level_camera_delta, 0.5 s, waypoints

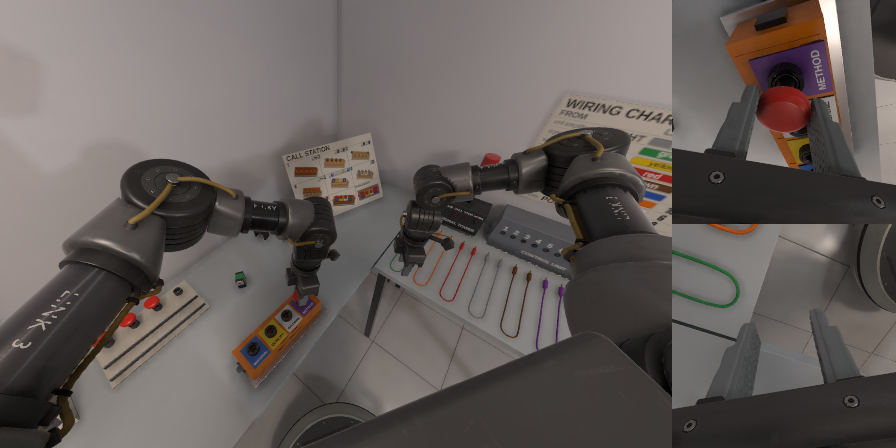R 206 583 401, 0 100 1, -5 0 -100, 40. L -100 599 315, -20 98 -7, 34 0 -94, 38. Base. Camera 1455, 0 71 70, 100 0 0

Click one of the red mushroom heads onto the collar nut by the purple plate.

R500500500 L500520500500500500462 B500500500
